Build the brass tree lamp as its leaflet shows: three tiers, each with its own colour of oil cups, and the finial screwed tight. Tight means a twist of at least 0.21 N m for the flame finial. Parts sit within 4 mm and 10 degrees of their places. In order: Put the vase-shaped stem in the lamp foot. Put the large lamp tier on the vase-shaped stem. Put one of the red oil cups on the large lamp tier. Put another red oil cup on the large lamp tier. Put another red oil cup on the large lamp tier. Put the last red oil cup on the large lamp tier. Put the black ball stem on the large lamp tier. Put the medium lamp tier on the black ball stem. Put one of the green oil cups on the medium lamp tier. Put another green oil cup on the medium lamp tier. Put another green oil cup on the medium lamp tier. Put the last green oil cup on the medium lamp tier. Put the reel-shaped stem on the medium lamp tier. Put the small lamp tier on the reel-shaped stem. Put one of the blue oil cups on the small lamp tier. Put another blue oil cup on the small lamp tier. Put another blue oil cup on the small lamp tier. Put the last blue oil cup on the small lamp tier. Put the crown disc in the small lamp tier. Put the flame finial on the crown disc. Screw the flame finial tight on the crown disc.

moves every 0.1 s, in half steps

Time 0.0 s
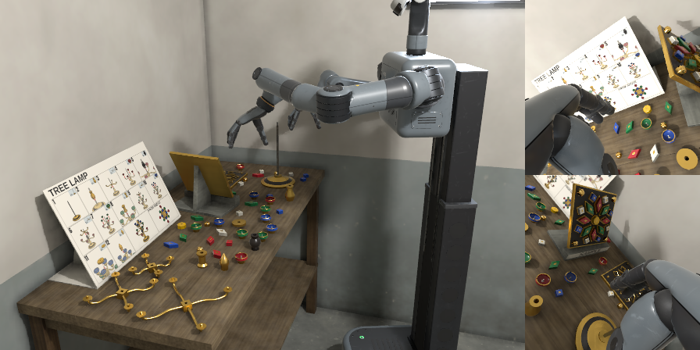C520 R541625760500600500400500498096t517487622i529606624m506607625r482607621e654593770 L485614662501600500600499501096t517513622i529394623m506393625r482393621e545565579

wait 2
Rr501490501
Rr504458495
Rr505437468
Rr503449449
Rr501478455
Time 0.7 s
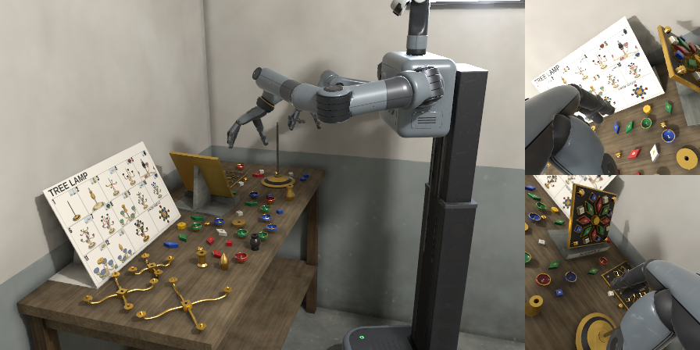C520 R541625760500600500400500498096t517487622i529606624m506607625r487543591e654593770 L485614662501600500600499501096t517513622i529394623m506393625r482393621e545565579

Rr500497477
Rr500500492
Rr500500497
R497510496497502501500t500506502i499494501m500494500
R492526489493506501500t500511502i499489501m500488500
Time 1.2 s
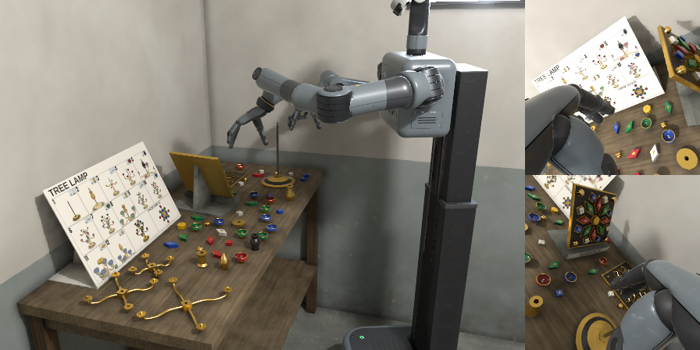C520 R541626760500600499400500499096t517488622i529604624m506606625r487540567e654593769 L485614662501600500600499501096t517513622i529394623m506393625r482393621e545565579

R487544482487510503500t500512501i499489501m500488500
R483562476483514503500t500512500i499488500m500488500
R479574471479518505500t500510500i499489500m500488500
R476582468477520506500t500501500i500499500m500498500
R477586466477520506500t500514500i500494500m500493499r500500499
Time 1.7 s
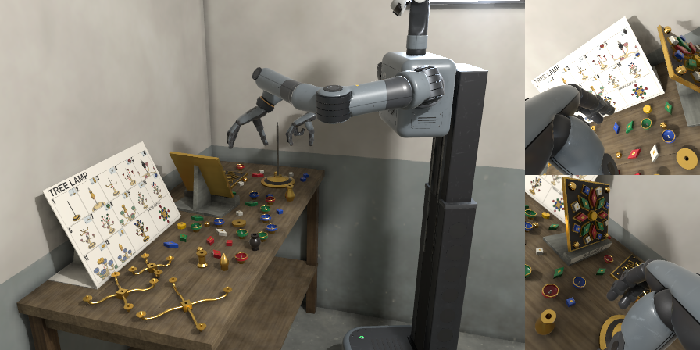C520 R535643753496598483401498513066t517505624i527587625m506587625r487540567e652603763 L484614662501600500600499501096t517513622i529394623m506393625r482393621e545565579

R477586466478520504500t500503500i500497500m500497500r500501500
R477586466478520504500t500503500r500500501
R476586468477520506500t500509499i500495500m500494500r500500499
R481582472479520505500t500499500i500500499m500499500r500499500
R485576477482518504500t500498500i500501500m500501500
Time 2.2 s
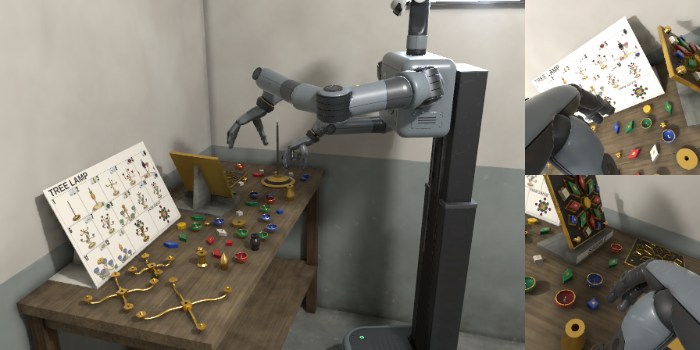C520 R529666744487592464405499532050t517515624i527581625m506581624r487540566e649617749 L484614662501600500600499501096t517513622i529394623m506393625r482393621e545565579

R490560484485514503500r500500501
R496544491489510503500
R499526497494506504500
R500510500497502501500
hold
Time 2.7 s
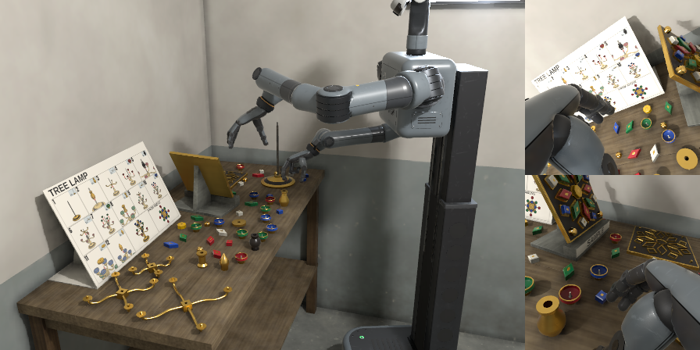C520 R527677741482588457408500539058t517510624i527584625m506584624r487540567e647621743 L484614662501600500600499501096t517513622i529394623m506393625r482393621e545565579

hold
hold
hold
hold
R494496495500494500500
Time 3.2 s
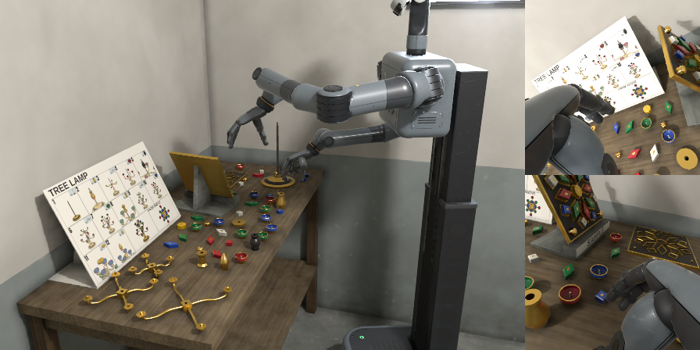C520 R527676741482588457408500539058t517510624i527584625m506584624r487540567e647621743 L484614662501600500600499501096t517513622i529394623m506393625r482393621e545565579

R487492486500488500500
R478492477500480500500
R471496469500474500500
R467498463500470500500
R466498460500468500500
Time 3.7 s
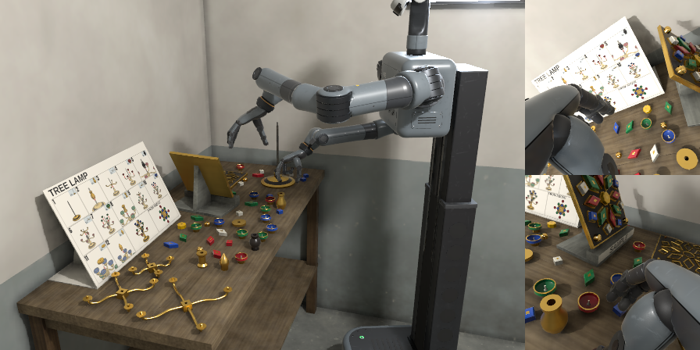C520 R521675734491588454402500520058t517510624i527584625m506584624r487540567e639620753 L485614662501600500600499501096t517513622i529394623m506393625r482393621e545565579

R467500459500466500500
R470502458498466499500
R473504461498470499500
R476504468500476500500
R483502476500482500500
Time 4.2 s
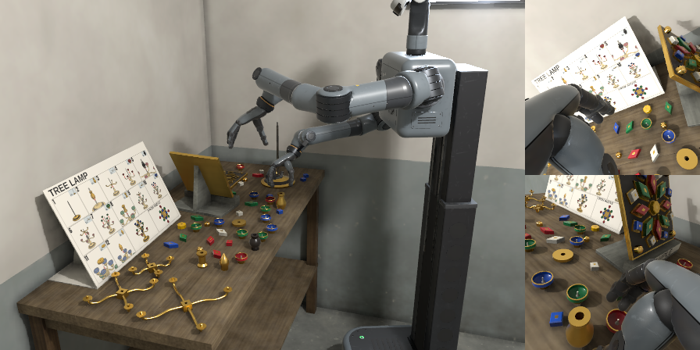C520 R513676724505588453400500491058t517510624i527584625m506584624r487540567e623617760 L484614662501600500600499501096t517513622i529394623m506393625r482393621e545565579

R489500483499488502500
R496500491499494502500
R499500497500498500500
hold
R500500500
R500502500
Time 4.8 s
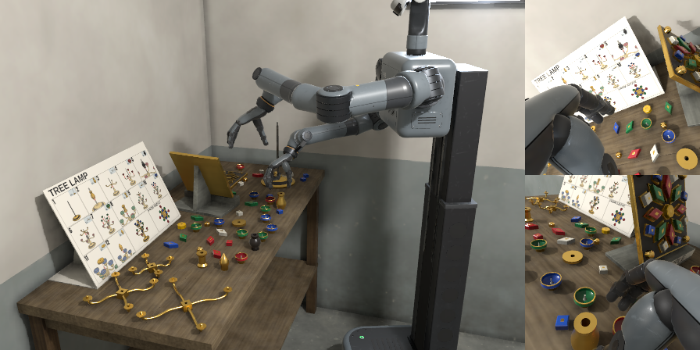C520 R512676721507588454401500485058t517510624i527584625m506584624r487540567e620617761 L484614662501600500600499501096t517513622i529394623m506393625r482393621e545565579

R501510494
R501520489
R501528485
R503534481
R504538479
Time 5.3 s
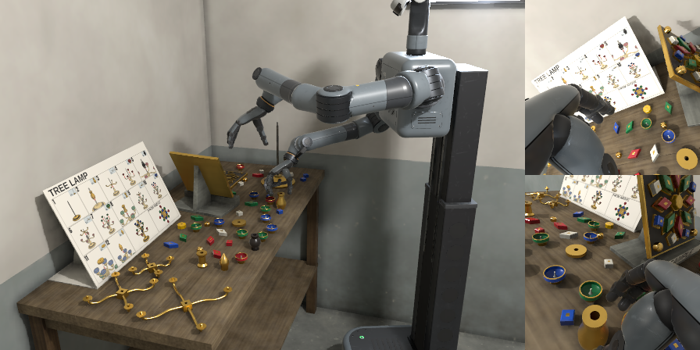C520 R512683718507588453401500485058t517510624i527584625m506584624r487540567e619619758 L484614662501600500600499501096t517513622i529394623m506393625r482393621e545565579

R504538479500498500500t500503500i500498500m500497500
R504534484t500508500i499492500m500492500
R502526487t500512500i499489500m500488500
R503518490t500511500i499488500m500488500
R501512494t500503500i499494500m500495500
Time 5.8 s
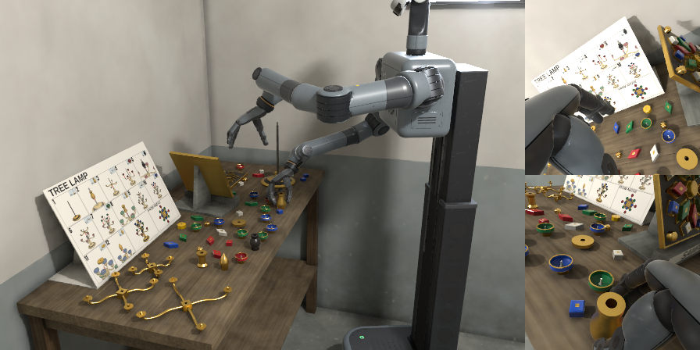C520 R513691714508588453401500484035t517520624i526572625m506571625r487540567e618622755 L484614662501600500600499501096t517513622i529394623m506393625r482393621e545565579

R500508496t500499500i500499500
Rt501512497i500494498m500495498r500500498
Rt503526493i499487497m500489496r500500497
Rt504535488i499483495m500484494r500500497
R500498500i499483495r500500497
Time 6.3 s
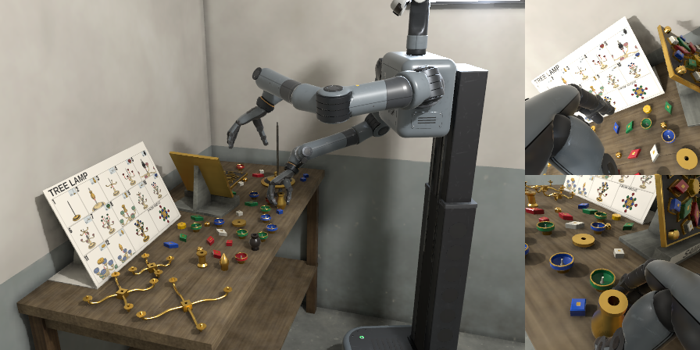C520 R513692714508588454401500484032t517523623i526571624m506570624r487540564e618622754 L484614662501600500600499501096t517513622i529394623m506393625r482393621e545565579

Rt504535488i498480495m500483494r500500497
Rr500500497
Rr500500497
hold
Rt505535487r500501497
R500496500
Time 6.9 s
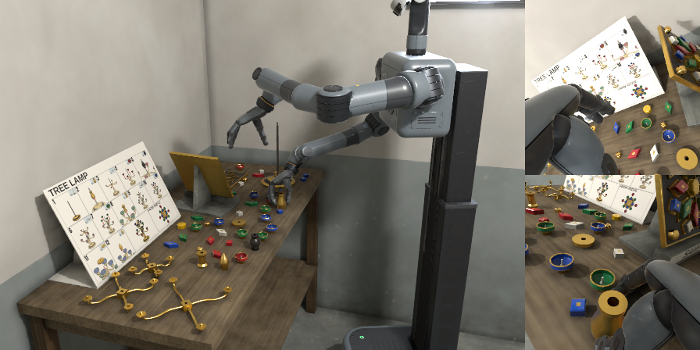C520 R513691714508588453401500484031t516522623i526570625m506570624r487541559e618622754 L484614662501600500600499501096t517513622i529394623m506393625r482393621e545565579

R500480500
R501458503r500501499
R498440517
R493428535
R490420551
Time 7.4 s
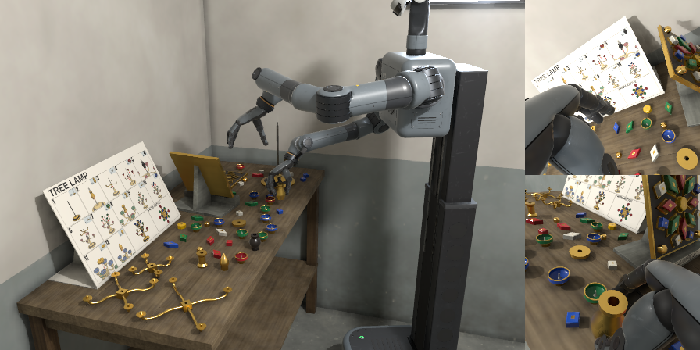C520 R512680717507588454401500484031t516523623i526571625m506570624r487542557e619619759 L484614662501600500600499501096t517513622i529394623m506393625r482393621e545565579

R489418562500500500500
R490418564
R488418563
R488418563
R488418563
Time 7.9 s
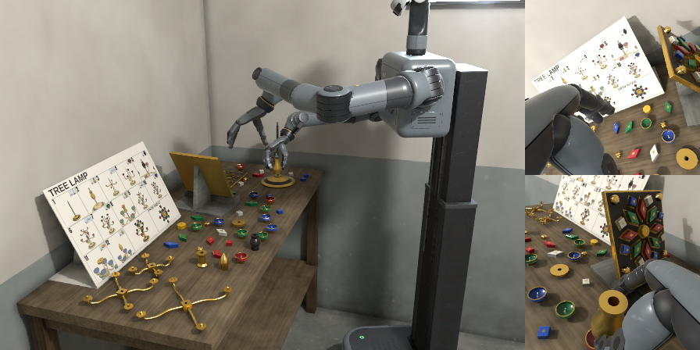C520 R509658734507588454401500485031t516523623i526571625m506570624r487542557e619609770 L484614662501600500600499501096t517513622i529394623m506393625r482393621e545565579

R488420563
R488418563
R489420566
R489422566
R490422569
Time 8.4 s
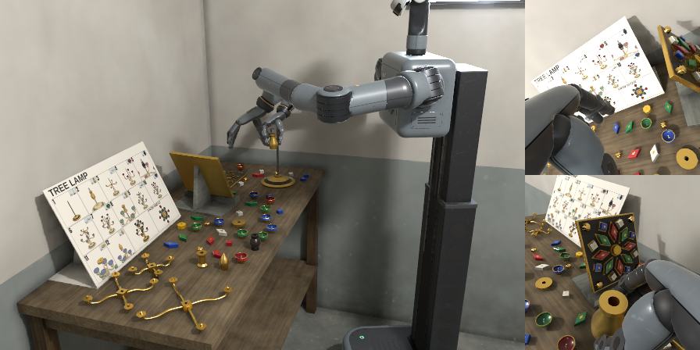C520 R506636752507588454401500485031t516523623i526571625m506570624r487542557e617599776 L484614662501600500600499501096t517513622i529394623m506393625r482393621e545565579

R490424571
R493428575
R494434578
R496444583
R497452589
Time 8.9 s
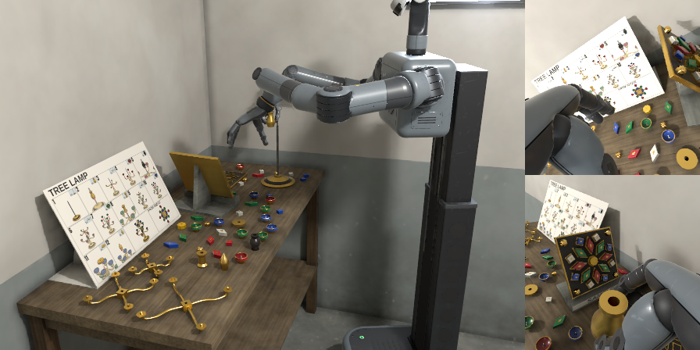C520 R504618773507588453401500484031t516523623i526571625m506570624r487542557e611591780 L484614662501600500600499501096t517513622i529394623m506393625r482393621e545565579

R502470584
R504488576
R505502556
R506508537
R504506518
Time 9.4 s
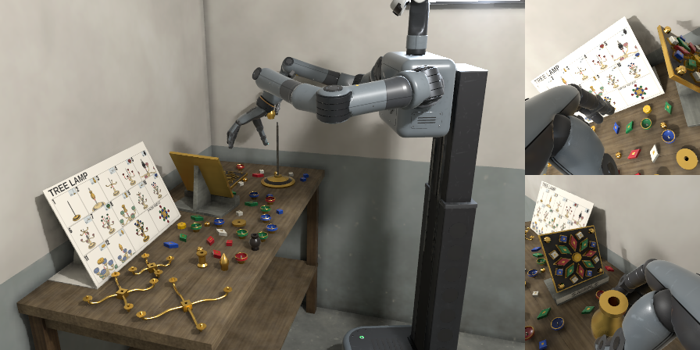C520 R505615791507588453401500484031t516523623i526571625m506570624r487542557e605587781 L484614663501600500600499501096t517513622i529394623m506393625r482393621e545565579

R502500505
hold
R501498498
hold
hold
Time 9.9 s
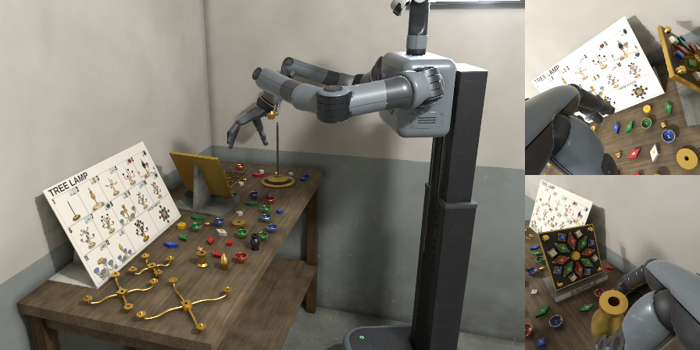C520 R505615792507588454401500484031t516523623i526571625m506570624r487542557e605587781 L484614662501600500600499501096t517513622i529394623m506393625r482393621e545565579

R515500492
R530500486
R533504483
R527504487
R515502492
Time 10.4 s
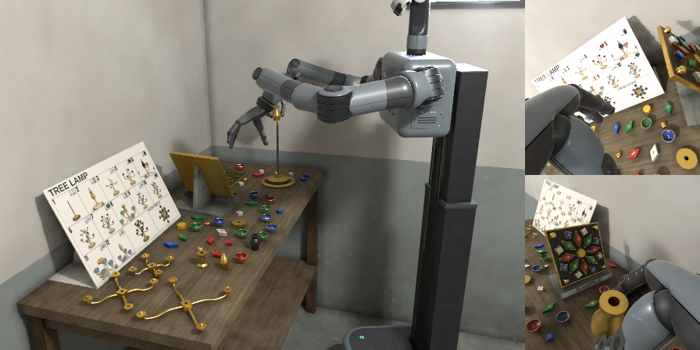C520 R512617789507588454401500485031t516523623i526571625m506570624r487542557e612589781 L485614662501600500600499501096t517513622i529394623m506393625r482393621e545565579

R504500497
hold
hold
hold
R503500499
